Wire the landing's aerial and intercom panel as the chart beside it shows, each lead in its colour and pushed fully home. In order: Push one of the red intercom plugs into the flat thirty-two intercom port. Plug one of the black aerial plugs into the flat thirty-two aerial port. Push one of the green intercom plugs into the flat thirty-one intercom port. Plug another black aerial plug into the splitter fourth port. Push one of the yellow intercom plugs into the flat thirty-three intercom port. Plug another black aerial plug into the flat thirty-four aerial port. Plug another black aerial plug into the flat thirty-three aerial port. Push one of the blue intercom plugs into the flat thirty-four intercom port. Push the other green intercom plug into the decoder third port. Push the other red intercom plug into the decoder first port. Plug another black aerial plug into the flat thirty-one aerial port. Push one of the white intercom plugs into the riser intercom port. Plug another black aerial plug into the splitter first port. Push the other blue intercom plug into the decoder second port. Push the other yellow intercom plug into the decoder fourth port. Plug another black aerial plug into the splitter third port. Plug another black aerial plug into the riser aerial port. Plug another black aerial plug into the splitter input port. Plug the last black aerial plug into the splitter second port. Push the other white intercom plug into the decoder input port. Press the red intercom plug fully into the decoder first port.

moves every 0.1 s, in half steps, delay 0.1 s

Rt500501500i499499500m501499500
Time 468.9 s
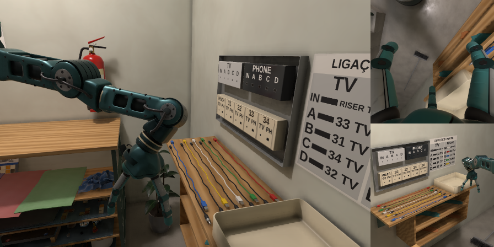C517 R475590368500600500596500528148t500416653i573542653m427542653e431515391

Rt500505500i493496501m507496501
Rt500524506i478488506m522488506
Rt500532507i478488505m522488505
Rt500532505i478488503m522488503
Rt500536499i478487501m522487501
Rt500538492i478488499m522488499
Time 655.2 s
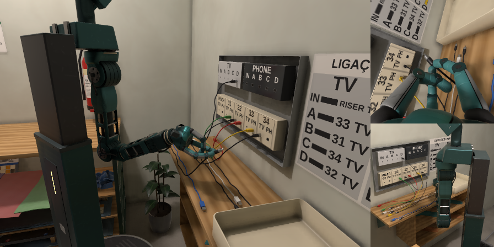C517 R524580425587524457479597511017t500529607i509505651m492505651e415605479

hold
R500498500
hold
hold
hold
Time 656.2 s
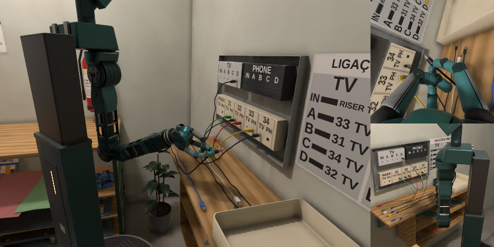C517 R526579426589523460478597507017t500529607i509505651m492505651e415605479

R530474533470470507500
R535466536468466511500
R537458540467464512500t500500499
R541450544468464514500
R543446550472462516500
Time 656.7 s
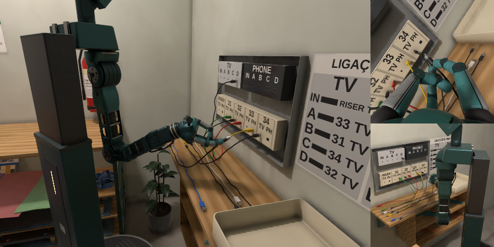C517 R535571436595522480473592473017t500530606i509505651m492505651e426604472

R544448559482460523500t500500501
R541456564494462529500
R538474564509468536500
R533490560518478541500
R528506551521490544500
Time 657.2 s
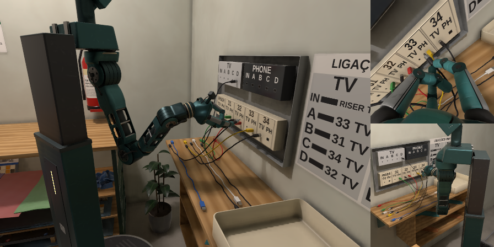C517 R546561452589545509463583458017t500530607i509505651m492505651e450597461

R526516541522498543500
R522522529523506540500
R516524518519510536500
R511520512516510528500
R508514507512508519500
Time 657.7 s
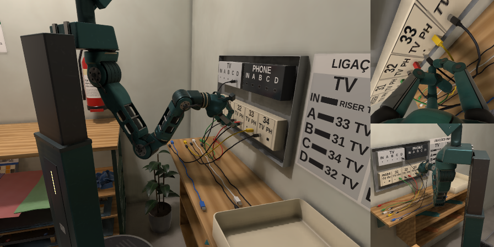C517 R551567461568571518434571474017t500530607i509505651m492505651e462590461

R504508502506506511500
hold
hold
hold
hold
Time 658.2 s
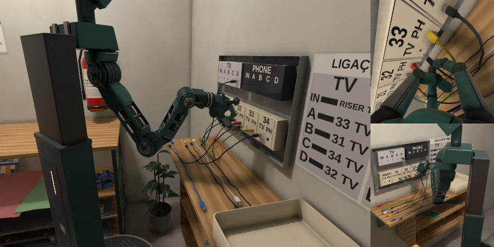C517 R551568461564574519428567479017t500530607i509505651m492505651e464589461

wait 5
R504500502498502504500
R510500503499502508500
R514498505497502510500
R511500504496502511500
R510500503
